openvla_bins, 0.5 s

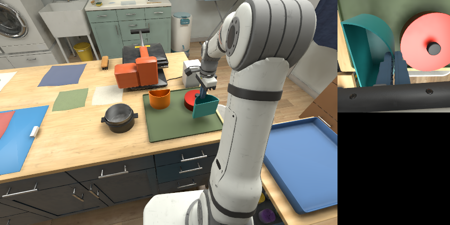R 164 -83 757, 0 67 74, -28 -71 65, 3. Camera 645, 0 -68 -74

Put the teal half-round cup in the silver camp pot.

56 126 111 129 88 83 0
